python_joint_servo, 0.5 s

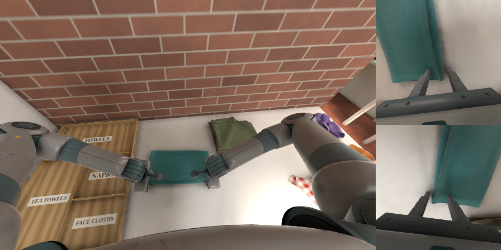R joints 61 34 -114 131 36 -81 22, 357 -141 826, 15 -1 -99, 99 -6 15, 57. L joints 70 35 -124 129 36 -71 15, 378 162 824, 16 -2 -99, -98 11 -16, 54. Torso joints 850. Base. Head -7 51. Camera 131 -9 1570, 63 -7 -78, -11 -99 0
right.servo_j([1.062, 0.600, -1.997, 2.284, 0.623, -1.422, 0.376])
right.gripper.move(0.057)
left.servo_j([1.218, 0.617, -2.167, 2.257, 0.623, -1.242, 0.263])
left.gripper.move(0.054)
torso.move(0.850)
base.move(0.000, 0.000, 0.000)
head.move(-0.114, 0.884)

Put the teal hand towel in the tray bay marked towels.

right.servo_j([1.047, 0.597, -2.003, 2.263, 0.600, -1.413, 0.374])
right.gripper.move(0.054)
left.servo_j([1.204, 0.615, -2.169, 2.234, 0.614, -1.227, 0.257])
